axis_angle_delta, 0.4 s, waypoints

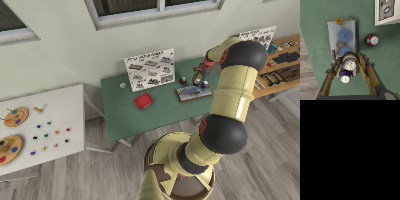R 582 -267 122, 0 0 -100, 99 13 0, 57. Base. Camera 41 182 887, 47 -4 -88, -9 -100 0

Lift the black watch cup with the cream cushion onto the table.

position: 9.4 -0.5 -0.8; rotation: 0.93 0.37 0.03 0.1; gripper: 4.8
